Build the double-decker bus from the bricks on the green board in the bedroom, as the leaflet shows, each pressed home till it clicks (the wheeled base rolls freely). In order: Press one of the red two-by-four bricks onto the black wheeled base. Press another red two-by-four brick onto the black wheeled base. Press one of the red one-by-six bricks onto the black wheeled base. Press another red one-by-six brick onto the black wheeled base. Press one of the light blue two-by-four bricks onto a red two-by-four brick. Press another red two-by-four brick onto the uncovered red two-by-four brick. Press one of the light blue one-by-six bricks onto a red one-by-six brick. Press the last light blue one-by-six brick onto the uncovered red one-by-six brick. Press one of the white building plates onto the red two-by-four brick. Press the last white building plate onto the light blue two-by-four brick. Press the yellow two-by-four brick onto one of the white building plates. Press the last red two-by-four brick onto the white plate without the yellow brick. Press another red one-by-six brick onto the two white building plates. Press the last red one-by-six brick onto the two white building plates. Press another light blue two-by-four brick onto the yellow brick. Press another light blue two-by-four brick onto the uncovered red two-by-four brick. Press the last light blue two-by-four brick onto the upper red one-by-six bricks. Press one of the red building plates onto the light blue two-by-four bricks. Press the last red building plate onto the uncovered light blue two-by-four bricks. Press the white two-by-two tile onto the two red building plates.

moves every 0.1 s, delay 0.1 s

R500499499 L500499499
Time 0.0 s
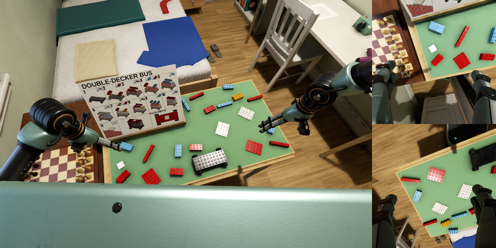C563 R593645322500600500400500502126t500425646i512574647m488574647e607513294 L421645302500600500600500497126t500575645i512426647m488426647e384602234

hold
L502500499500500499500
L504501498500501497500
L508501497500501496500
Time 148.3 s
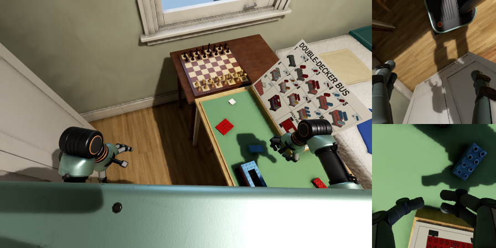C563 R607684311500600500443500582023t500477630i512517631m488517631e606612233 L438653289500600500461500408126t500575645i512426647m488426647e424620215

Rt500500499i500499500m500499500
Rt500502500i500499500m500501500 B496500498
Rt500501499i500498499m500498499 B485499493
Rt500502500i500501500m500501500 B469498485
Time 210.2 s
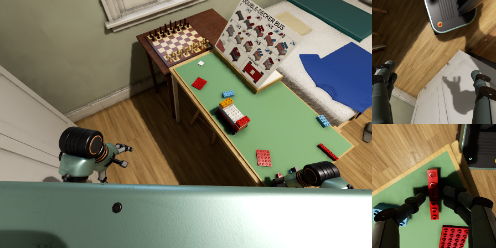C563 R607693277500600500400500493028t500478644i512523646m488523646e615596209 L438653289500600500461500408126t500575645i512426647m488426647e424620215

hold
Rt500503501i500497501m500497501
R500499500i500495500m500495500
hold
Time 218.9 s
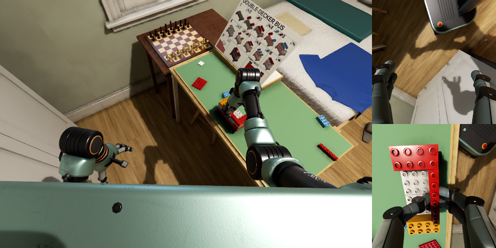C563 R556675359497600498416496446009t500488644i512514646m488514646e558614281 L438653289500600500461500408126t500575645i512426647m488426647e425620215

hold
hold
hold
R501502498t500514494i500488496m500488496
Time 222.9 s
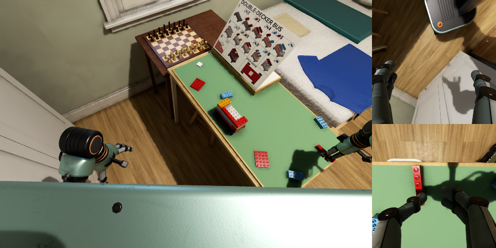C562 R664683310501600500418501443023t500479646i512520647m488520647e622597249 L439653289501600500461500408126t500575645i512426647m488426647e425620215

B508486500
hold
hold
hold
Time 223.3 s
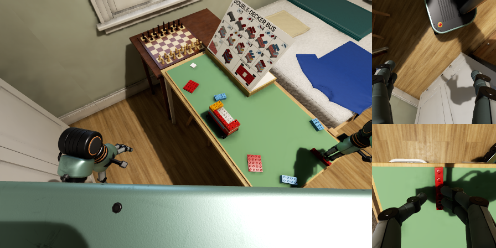C563 R661686308499600500418499442023t500479646i512520647m488520647e618596245 L436653287499600499462499408126t500575645i512426647m488426647e420620212

hold
hold
hold
hold
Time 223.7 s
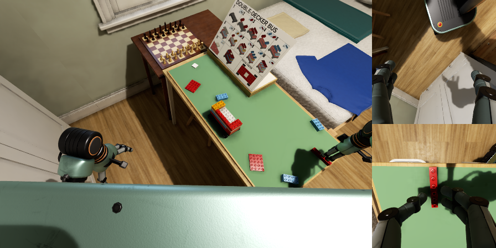C563 R662685309500600500418500443023t500479646i512520647m488520647e620596246 L437653288500600500461500408126t500575645i512426647m488426647e422620213

hold
hold
hold
R499503499t500494500i500506500m500506500
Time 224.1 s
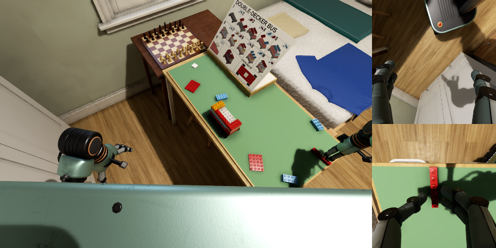C563 R663684309500600500418500443023t500479646i512520647m488520647e621596246 L437653288500600500461500408126t500575645i512426647m488426647e422620213

R498506499
R498507499
R498507499i500503500
R498511499
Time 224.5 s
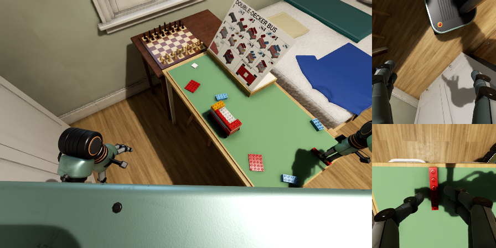C563 R662687309500600500418500443034t500474646i512525647m488525647e620598247 L437653288500600500461500408126t500575645i512426647m488426647e422620213

R498514499
R499513498
R499509498
hold
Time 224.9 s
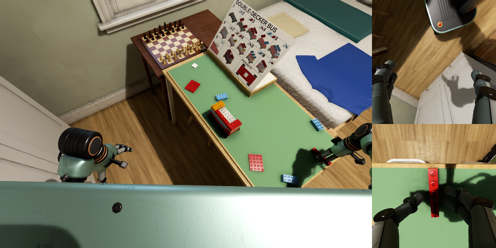C563 R662693308500600500418500443035t500473646i512526647m488526647e617600251 L437653288500600500461500408126t500575645i512426647m488426647e422620213

hold
R499498499
hold
hold
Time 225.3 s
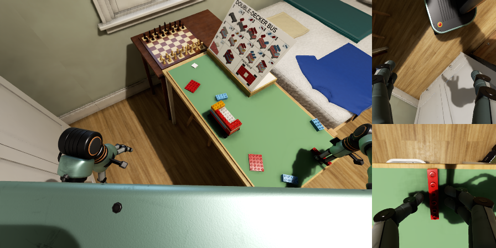C563 R662694309500600500418500443035t500473646i512526647m488526647e616600252 L437653288500600500461500408126t500575645i512426647m488426647e422620213

Rt500504500i500496500m500496500
Rt500505500i500495500m500495500
Rt500505500i500495500m500495500
Rt500505500i500495500m500495500
Rt500505500i500495500m500495500
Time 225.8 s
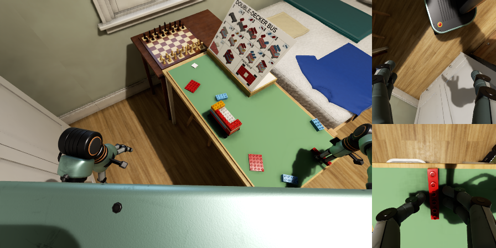C563 R662694309500600500418500443027t500477646i512522647m488522647e616600252 L437653288500600500461500408126t500575645i512426647m488426647e422620213

Rt500505500i500495500m500495500
Rt500505500i500495500m500495500
Rt500505500i500495500m500495500
Rt500505500i500495500m500495500
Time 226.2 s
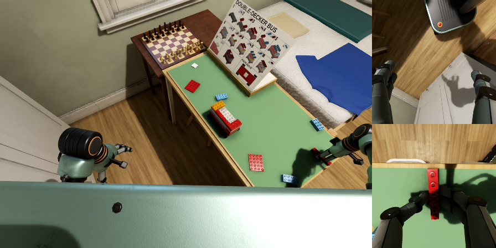C563 R662694309500600500418500443016t500483646i512517647m488517647e616600252 L437653288500600500461500408126t500575645i512426647m488426647e422620213

Rt500501500i500495500m500494500
Rt500507497i500495498m500495498
Rt500518491i500487494m500487494
Rt500528484i500480490m500480490
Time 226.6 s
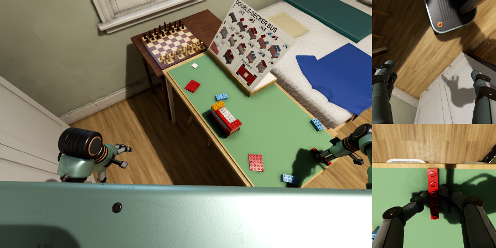C563 R662694309500600500418500443012t500485646i512514647m488513647e617600252 L437653288500600500461500408126t500575645i512426647m488426647e422620213

Rt500529483i500478489m500478489
Rt500529483m500478489
Rt500528484i500478489m500477489
hold
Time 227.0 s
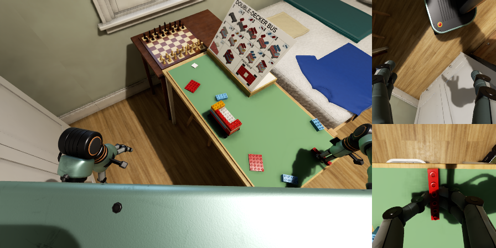C563 R662694309500600500418500443009t500487644i512513646m488513646e616600252 L437653288500600500461500408126t500575645i512426647m488426647e422620213

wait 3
R499497499
R499489499
R500478498
R499462498
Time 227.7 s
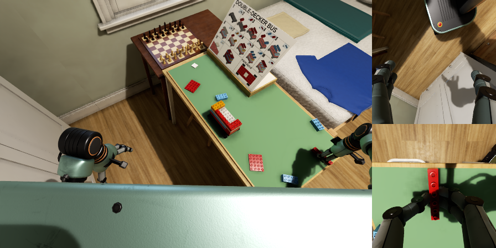C563 R662691309500600500418500443009t500487644i512513646m488513646e617600251 L437653288500600500461500408126t500575645i512426647m488426647e422620213

R496451500
R482450506
R467456513
R454467519
